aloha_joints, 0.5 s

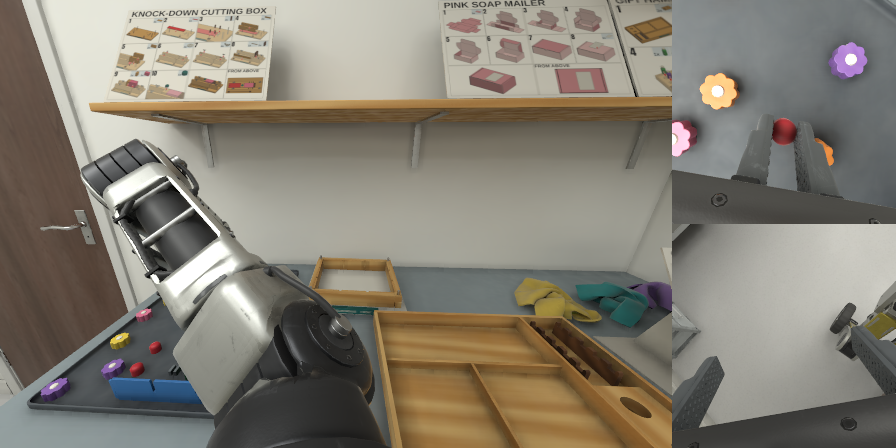R joints 146 53 -123 120 -51 116 -169, 272 -289 252, -32 -34 -88, -73 68 0, 110. L joints 53 142 -119 77 -45 32 11, -160 738 59, -5 37 -93, 99 13 0, 19. Torso joints 388. Base. Head 80 18. Camera 56 92 446, 17 94 -31, 98 -17 0
[0.928, 2.482, -2.077, 1.346, -0.785, 0.561, 0.188, 0.18, 2.542, 0.928, -2.144, 2.095, -0.891, 2.017, -2.949, 1.00, 0.388, 0.000, 0.000, 0.000, 1.395, 0.312]

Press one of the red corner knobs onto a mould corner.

[0.737, 2.500, -1.875, 1.436, -0.753, 0.629, 0.233, 0.00, 2.542, 0.928, -2.144, 2.094, -0.891, 2.017, -2.949, 1.00, 0.388, 0.000, 0.000, 0.000, 1.394, 0.312]
